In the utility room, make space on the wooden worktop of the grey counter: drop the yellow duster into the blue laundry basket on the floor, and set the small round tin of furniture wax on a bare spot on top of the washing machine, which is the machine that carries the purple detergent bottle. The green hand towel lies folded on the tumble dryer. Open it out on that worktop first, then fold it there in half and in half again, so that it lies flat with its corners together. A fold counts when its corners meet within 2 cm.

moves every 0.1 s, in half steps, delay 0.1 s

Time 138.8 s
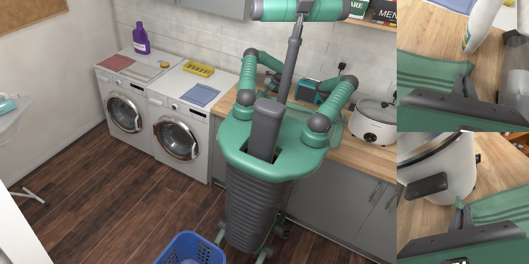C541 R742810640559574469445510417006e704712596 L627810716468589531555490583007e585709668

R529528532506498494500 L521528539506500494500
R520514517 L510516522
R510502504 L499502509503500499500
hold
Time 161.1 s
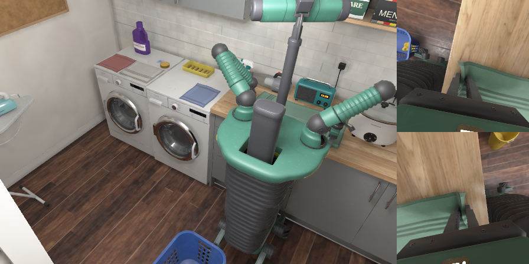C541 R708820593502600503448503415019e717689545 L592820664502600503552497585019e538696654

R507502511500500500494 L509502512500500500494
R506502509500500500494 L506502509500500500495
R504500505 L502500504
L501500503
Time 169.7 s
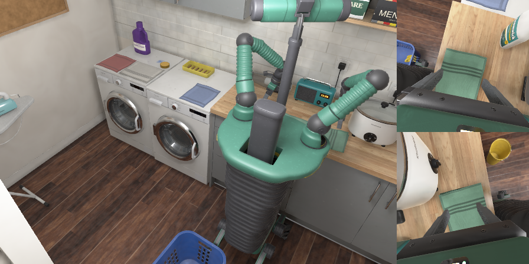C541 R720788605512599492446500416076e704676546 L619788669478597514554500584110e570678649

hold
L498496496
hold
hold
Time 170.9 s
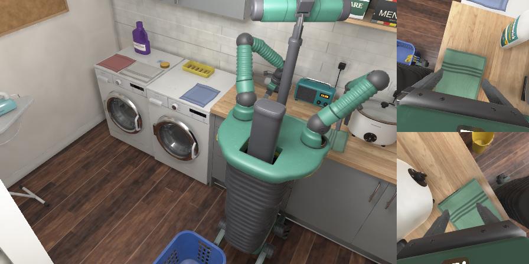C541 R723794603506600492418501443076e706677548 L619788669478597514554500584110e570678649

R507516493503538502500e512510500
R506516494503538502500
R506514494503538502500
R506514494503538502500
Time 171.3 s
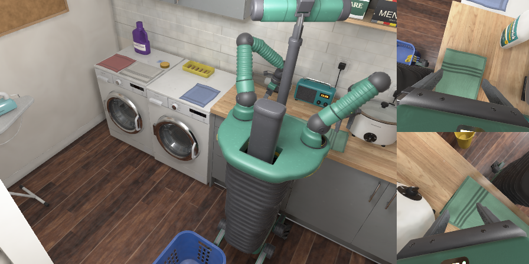C541 R724798602502600493405499468076e708680548 L619788669478597514554500584110e570678649

R506514494503538502500
R506516494503536502500
R506516494505536503500
R506514494505538503500
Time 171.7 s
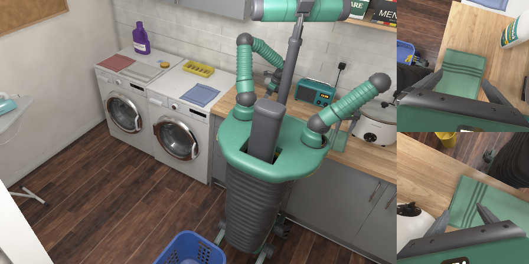C541 R726802601498600496400498496076e709681548 L619788669478597514554500584110e570678649

R507514493503538502500
R506514494503538502500
R506516494503538502500e511512497
R508516495503538502500
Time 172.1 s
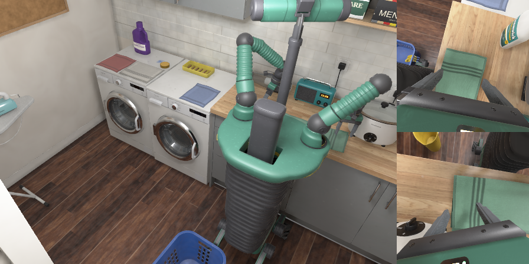C541 R728805600495600500403495524076e711682548 L619788669478597514554500584110e570678649

R505520496503534502500
R504524498503528502500
R502530497502516501500
R499536497
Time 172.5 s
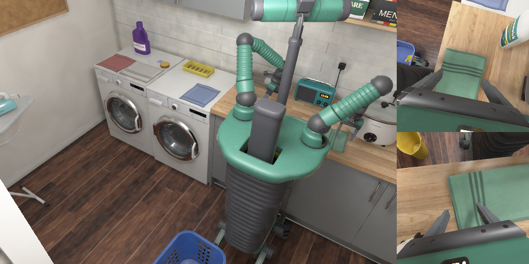C541 R729811599494600503412493548076e713685548 L619788669478597514554500584110e570678649

R498540499
R498538499500500500486
R492524502
R487506506501500498477
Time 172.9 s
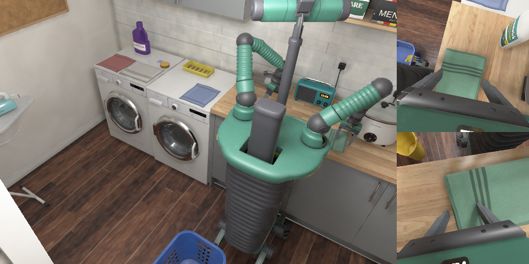C541 R729819599493600503414492550070e716690551 L619788669478597514554500584110e570678649

R484504507
R488504504498500499490
R484504507498498499490
R485504505498498499490
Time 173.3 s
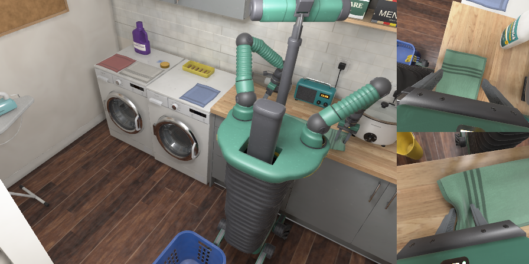C541 R727819601493600504414492550040e716689553 L619788669478597514554500584110e570678649

R482504506498500499490
R482506506498500499490
R481506507500500500490
R482506506500500500490
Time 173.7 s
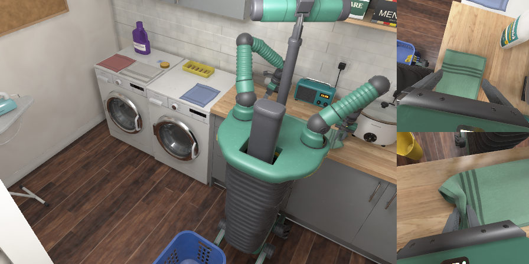C541 R724819602494600504413493549021e715688555 L619788669478597514554500584110e570678649

R488504504498500499490
R492502502
hold
hold
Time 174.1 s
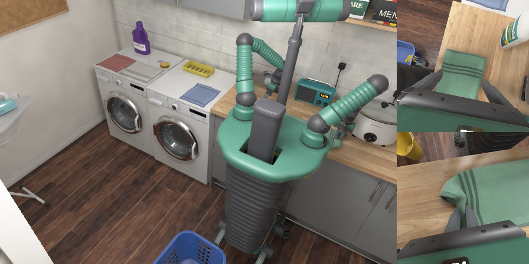C541 R722819603494600504413493550017e714688557 L619788669478597514554500584110e570678649

hold
R496468500e493486481
R496432500
R494410501499500497500
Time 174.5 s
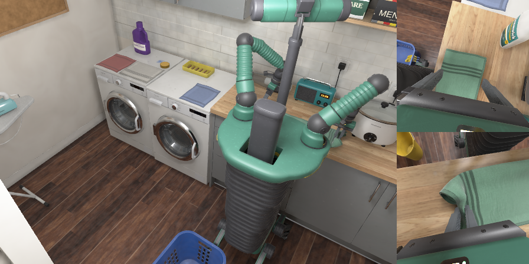C541 R722815604494600504413493550015e713687555 L619788669478597514554500584110e570678649

R487402502496502495500
R485398502494502491494
R485396505494502491500
R484396507492504490500
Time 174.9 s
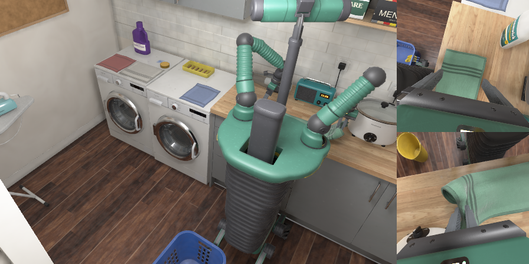C541 R720795604499600501414499551014e702675551 L619788669478597514554500584110e570678649

R484396507492504490500e433456491
R483394504492504490500e433462491
R483394504492504490500
R483396504492504490500
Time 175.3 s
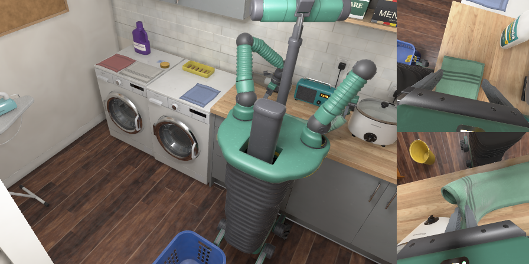C541 R718774606506600496416508553014e687665549 L619788669478597514554500584110e570678649

R485402505494504491500
R489436503496502495500
R494474499
hold
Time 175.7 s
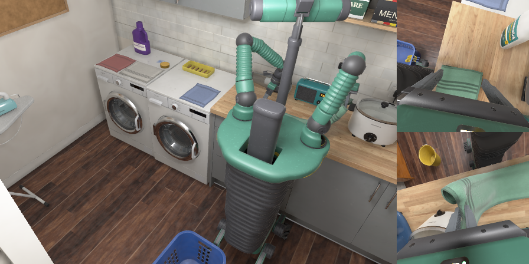C541 R715758607511599492417514555014e673660548 L619788669478597514554500584110e570678649

hold
hold
hold
hold
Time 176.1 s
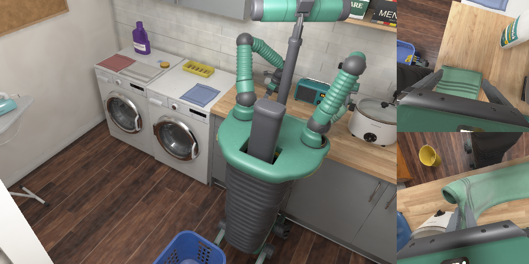C541 R715758607511599492417513555014e673660548 L619788669478597514554500584110e570678649

hold
hold
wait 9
R463504522499500497500
R425512545
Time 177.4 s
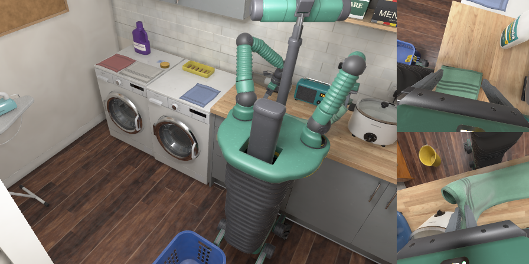C541 R715758607511599492417514555014e673660548 L619788669478597514554500584110e570678649

R408514558498498496500
R408514558499498497500e526512535 L496496500
R413514557499498497500 L489490498
R418512553 L479484496
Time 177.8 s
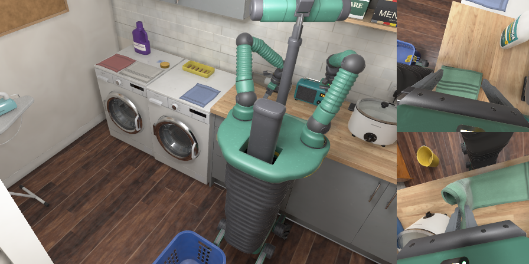C541 R696762620514599491417517554014e676661554 L619788669478597514554500584110e570678649

R422512546 L465474495
R427510542501500498500 L457464494499500497500e456478465
R434508539 L443454493e442472453
R439506538 L430446492499500497500e436468437
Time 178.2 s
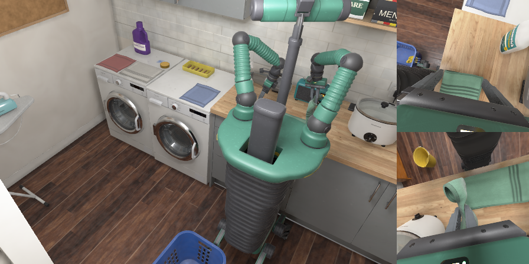C541 R680765630515598490417518553014e679665565 L611782668479597514554500584110e563674643

R444506534 L421440491497500498500e429470425
R447506528 L415436490497500498500e421482423
R449506529 L413434488497500498500e410500428
R449506529 L413432488497500498500e405516437
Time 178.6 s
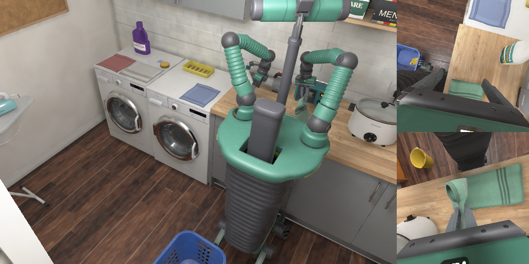C541 R668767638515598490417518553014e679669574 L594769667482598513554499584110e547668627

R448506531 L412432490497500498500
R449506532 L412432490
R451508531 L414434491498500499500
R450510528 L418436492497502498500e424556467
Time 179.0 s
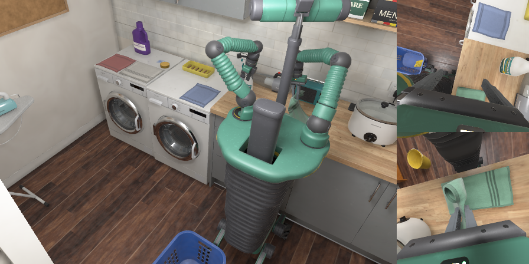C541 R657769645515598490417518553014e677674583 L576755665484598511555499584110e527673613

R450516528 L428442491e438554478
R451526531 L441454492497500501500
R451538531 L459468494
R452548529 L477478495
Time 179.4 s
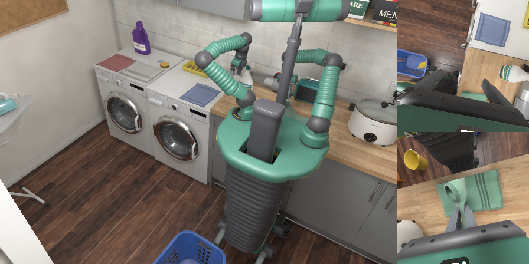C541 R646774652515598490417518553014e672680593 L561745664486599510555499583110e514683606

R452556529e476550551 L490486496
R452562529
R455564526
R460564522
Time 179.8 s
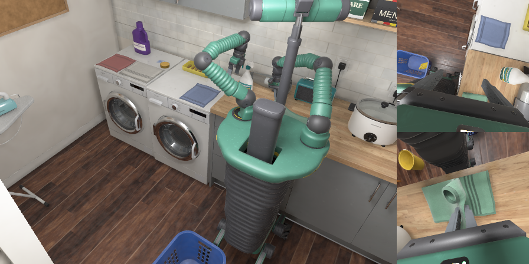C541 R635787659515598490417518553014e667690603 L559743664485598510555500583110e513684604

R465562518
R471562517
R475560513
R482556510
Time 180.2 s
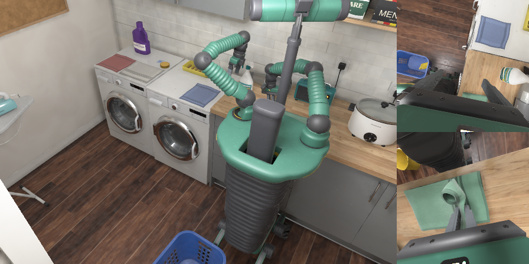C541 R628801663515598490417518553014e660701611 L559743664485598510555500583110e513684604

R486552508
R488546504e491540515
R493528500
hold
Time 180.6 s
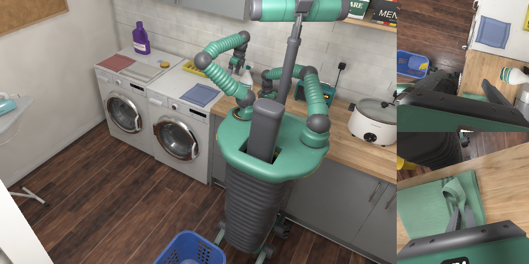C541 R625812665515598490417518553014e656709615 L559743664485598510555500583110e513684604

hold
hold
hold
R501496498
R504496498 L504498498
